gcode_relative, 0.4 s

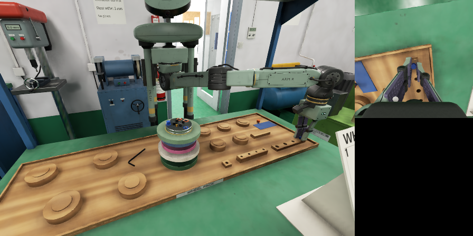R 645 535 39, 0 0 -100, 99 12 0, 10. Base. Camera 1175 -23 418, -89 6 -45, 7 100 -1

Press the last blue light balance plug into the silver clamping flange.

G91 G1 X0.7 Y-1.5 Z10.3 A0.0 B0.0 C0.0 S0.1
